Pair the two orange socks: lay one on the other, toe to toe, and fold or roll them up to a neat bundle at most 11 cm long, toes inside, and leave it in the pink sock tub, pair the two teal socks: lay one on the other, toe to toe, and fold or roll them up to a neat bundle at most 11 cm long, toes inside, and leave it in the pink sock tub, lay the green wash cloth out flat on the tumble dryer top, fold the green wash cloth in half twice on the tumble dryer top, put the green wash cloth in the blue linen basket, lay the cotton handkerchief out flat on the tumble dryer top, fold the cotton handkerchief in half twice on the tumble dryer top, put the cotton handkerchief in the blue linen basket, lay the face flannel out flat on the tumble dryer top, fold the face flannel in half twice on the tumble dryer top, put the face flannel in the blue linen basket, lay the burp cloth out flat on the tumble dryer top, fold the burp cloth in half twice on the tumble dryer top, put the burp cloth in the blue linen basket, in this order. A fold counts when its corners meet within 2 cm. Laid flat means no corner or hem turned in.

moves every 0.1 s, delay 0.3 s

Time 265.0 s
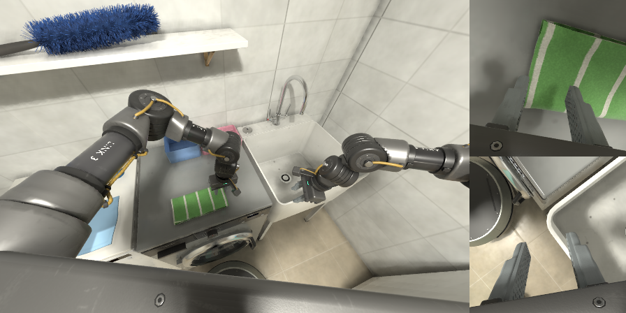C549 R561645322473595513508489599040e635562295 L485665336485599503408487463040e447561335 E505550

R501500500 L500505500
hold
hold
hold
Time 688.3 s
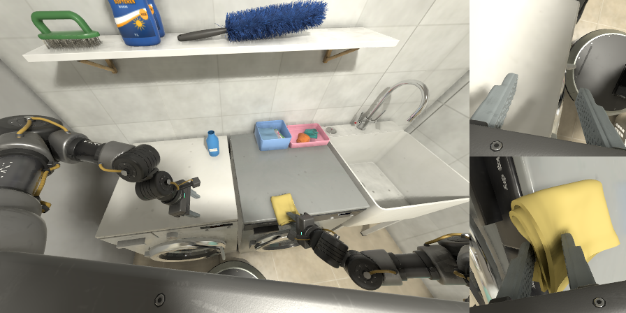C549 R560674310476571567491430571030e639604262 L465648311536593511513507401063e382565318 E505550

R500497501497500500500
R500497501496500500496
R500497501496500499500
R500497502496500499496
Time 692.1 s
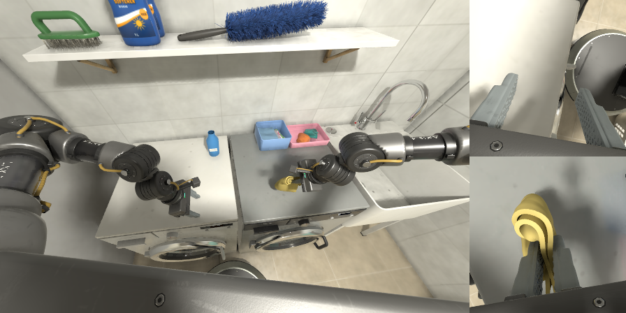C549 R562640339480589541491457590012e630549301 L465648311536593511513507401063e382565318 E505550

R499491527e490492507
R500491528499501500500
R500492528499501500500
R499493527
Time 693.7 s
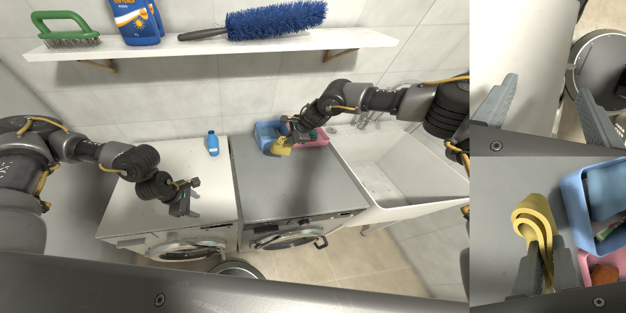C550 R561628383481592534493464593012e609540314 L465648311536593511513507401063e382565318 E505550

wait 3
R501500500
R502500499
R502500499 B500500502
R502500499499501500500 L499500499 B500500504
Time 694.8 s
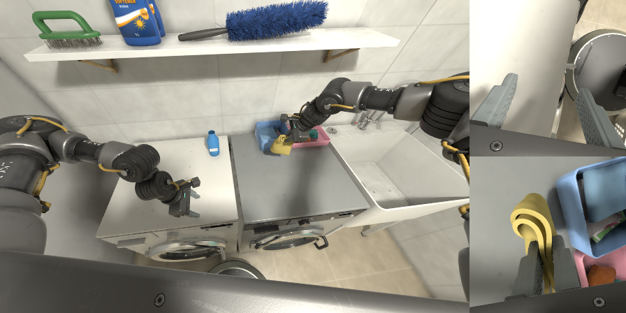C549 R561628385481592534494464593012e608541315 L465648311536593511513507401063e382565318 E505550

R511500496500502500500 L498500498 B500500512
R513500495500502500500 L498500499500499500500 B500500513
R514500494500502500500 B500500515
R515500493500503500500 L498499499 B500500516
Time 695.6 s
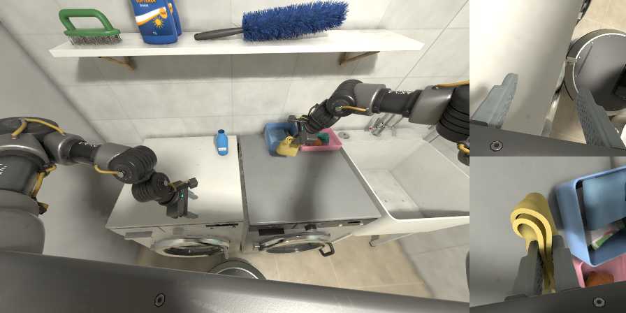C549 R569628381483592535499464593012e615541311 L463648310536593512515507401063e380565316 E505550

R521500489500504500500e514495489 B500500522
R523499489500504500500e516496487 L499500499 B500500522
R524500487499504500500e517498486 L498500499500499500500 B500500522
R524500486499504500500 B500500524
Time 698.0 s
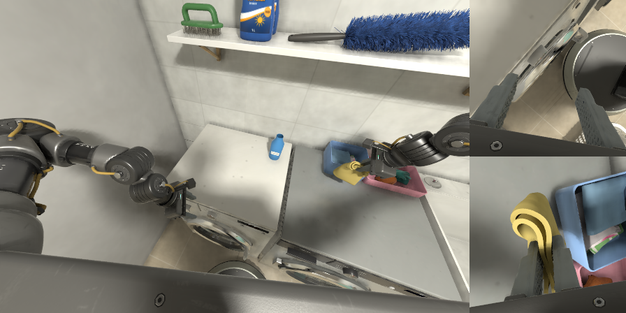C549 R626628342498592539534464587012e655543264 L462648310536593512516507402063e379566315 E505550

R512500486500503500500 L502499501 B500500513
R511500487500503500500 L502500501 B500500511
R510500488500503500500 L502500500 B500500509
R509500488 L503500501500501500500 B500500507
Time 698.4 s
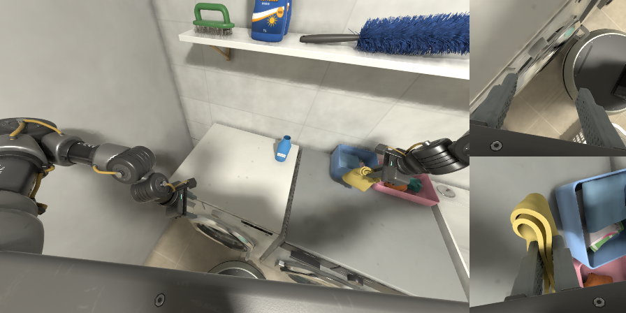C549 R633628336500592539539464585012e658545256 L463648310536593512515507401063e379566316 E505550

R508500490500502500500 L503500501 B500500506
R506500493499502500500 L502500501 B500500505
R505500494 L502500500500501500500
R504499495500501500500 L502500501
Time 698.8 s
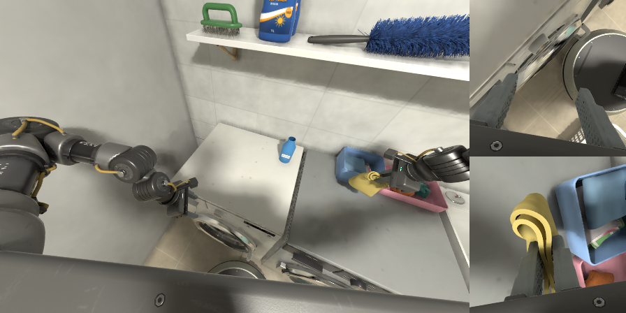C549 R637628330502592539542464583012e659546249 L464648310536593512514507401063e381566316 E505550

R503499496 L503500501
R502500497
R502500497
L500500501
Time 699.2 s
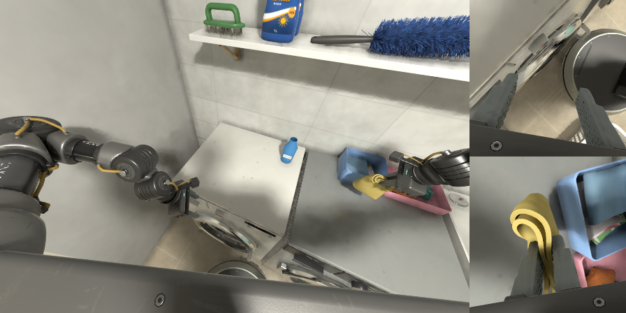C550 R640628327503592538544464583012e660547246 L465648311536593511513507401063e382566317 E505550

hold
hold
hold
hold
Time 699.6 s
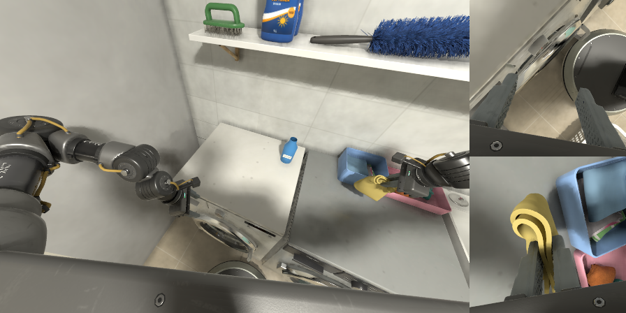C549 R640628327503592539544464582012e660548245 L465648311536593511513507401063e382566318 E505550

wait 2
R501499502
R502498505
R504498509501499500500
R506497513502499499500
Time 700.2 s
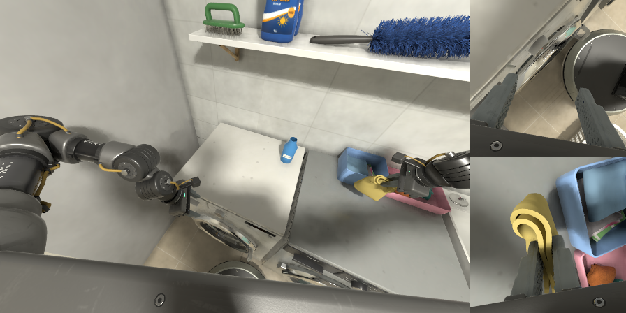C549 R640628327503592539544464582012e660548245 L465648311536593511513507401063e382566318 E505550

R508496517502499499500
R509494521502499499500
R510494524503499498500
R511495525503499498500
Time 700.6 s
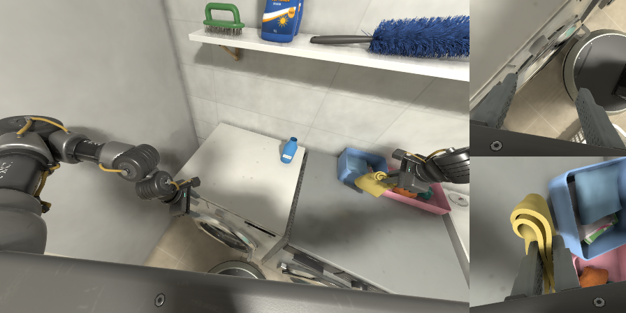C549 R642627331503591540543462582012e660547247 L465648311536593511513507401063e382566318 E505550

R511496525503498498500
R511496525504498498500
R511498525504498498500
R512499525504498498500
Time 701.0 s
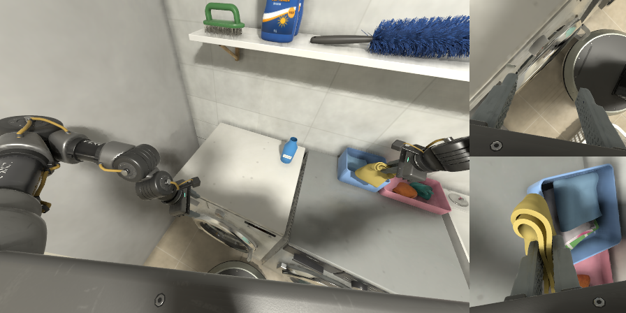C549 R647624341504590544540458582012e659546252 L465648311536593511513507401063e382566318 E505550

R511500525504497498500e495497515
R511502525505497498500
R511503525505497498500
R511504524503497498500
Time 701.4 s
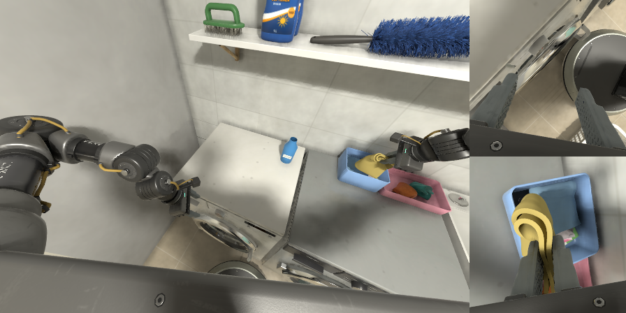C549 R652624352505587548536453581012e657546259 L465648311536593511513507401063e382566318 E505550

R511505524503497499500
R511507523502498499500
R511509523502498499500
R510508523502497499500
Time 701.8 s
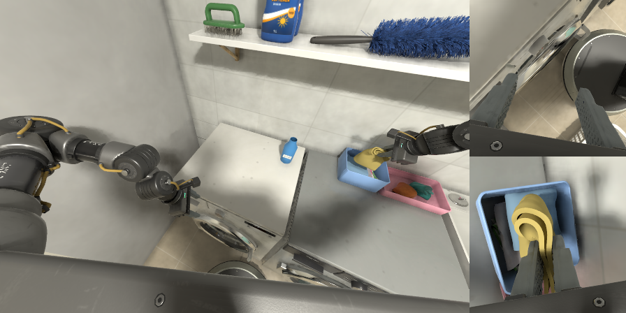C549 R656625363504585553532448580012e654546266 L465648311536593511513507401063e382566318 E505550

R510508522502497499500
R510505522501498499500
R509504519501498500500
R506503516501498500500
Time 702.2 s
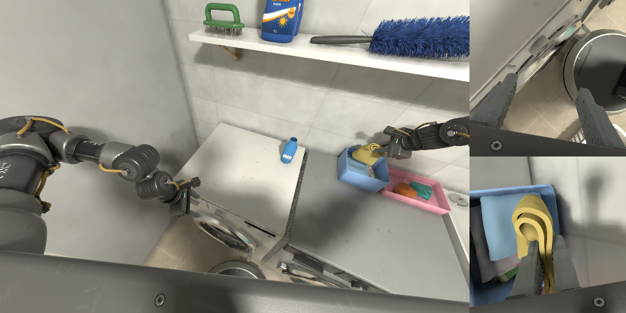C549 R661629372503583555528446580012e650549275 L465648311536593511513507401063e382566318 E505550

R504501510
R502499506500499499500
R502499502
hold
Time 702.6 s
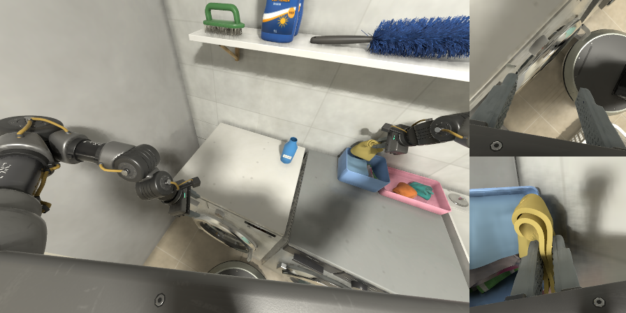C550 R664631380501583556526446580012e645552283 L465648311536593511513507401063e382566317 E505550

hold
hold
R500500500
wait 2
R500501500
R500503500
R500507501
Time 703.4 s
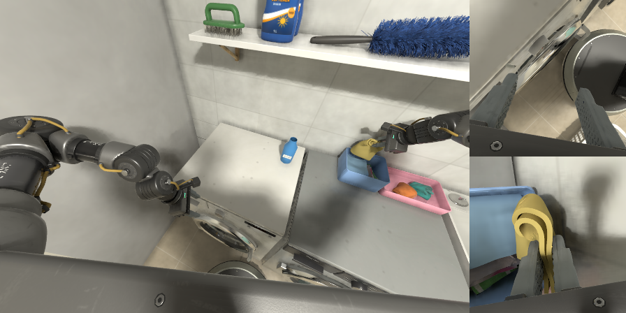C549 R665631381501583556525446580012e644552286 L465648311536593511513507401063e382566318 E505550

R501509503
R503508506
R504505508
R502506506
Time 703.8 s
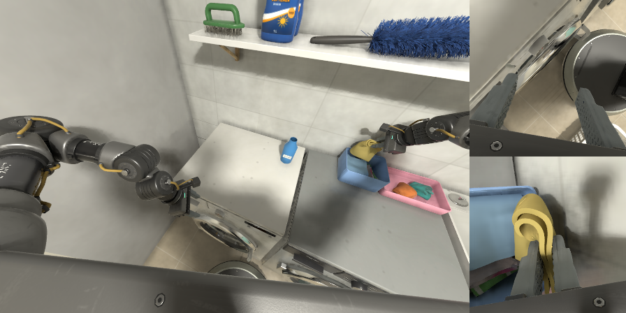C549 R665633381501583556525446580012e643553286 L465648311536593511513507401063e382566318 E505550

R501508502501502500500
R498507496500502500500
R497504490499502500500
R495502489499502500500
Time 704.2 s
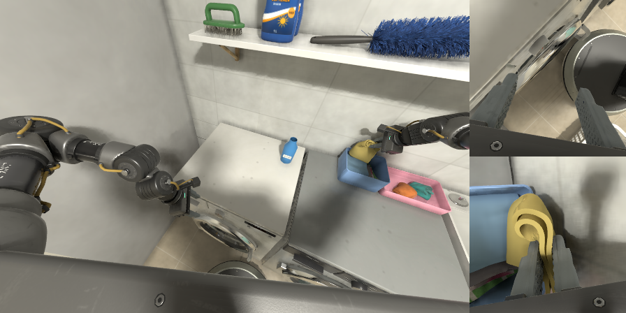C550 R666636384501583556525446580012e640556290 L465648311536593511513507401063e382566317 E505550

R495503488
R494503489499501500500e507495490
R495503489499502501500e507495492
R495504490499502501500
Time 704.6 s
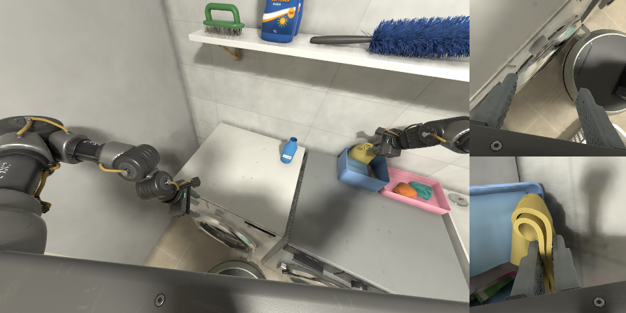C549 R664638381503583555528446580012e642557287 L465648311536593511513507401063e382566318 E505550

R495506489
R495507490498501501500
R496507490498502501500
R496508491498502501500
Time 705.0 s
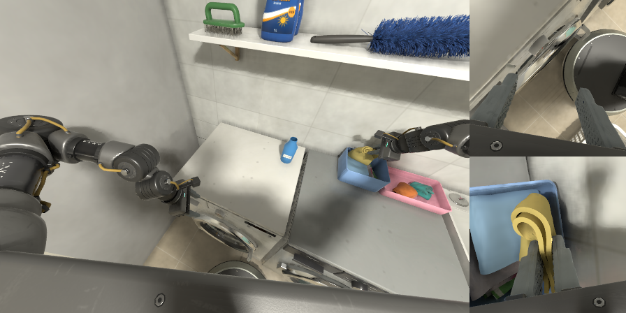C549 R662639376504584554531448580012e645555283 L465647311536593511513507401063e382565318 E505550

R496508491498501501500
R495508491498501501500
R496509491498502501500
R496510492497502501500
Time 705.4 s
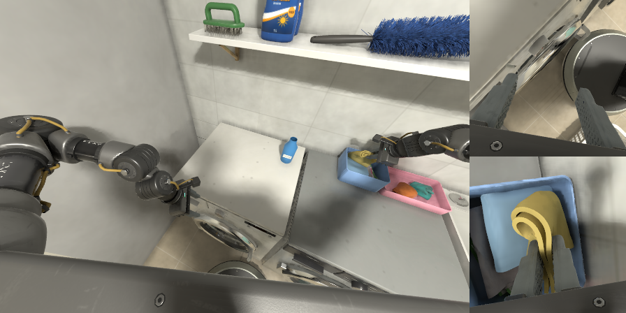C549 R660643372504586551533450580012e647555281 L465647311536593511513507401063e382565318 E505550

R496510493497502501500
R496510494497501501500
R497510494497501501500
R497510494497501501500
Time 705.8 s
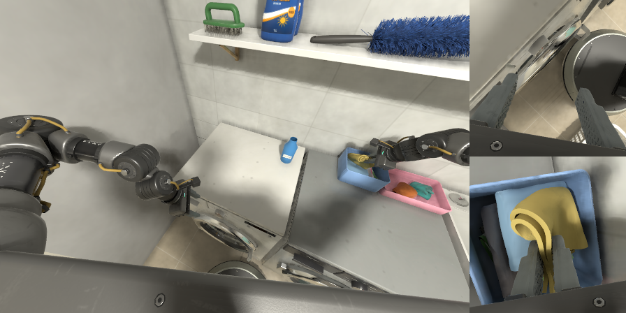C549 R659647369504587548536453581012e647557280 L465647311536593511513507401063e382565318 E505550

R498510495497501501500
R499508496498501501500
R499506498498501501500
hold
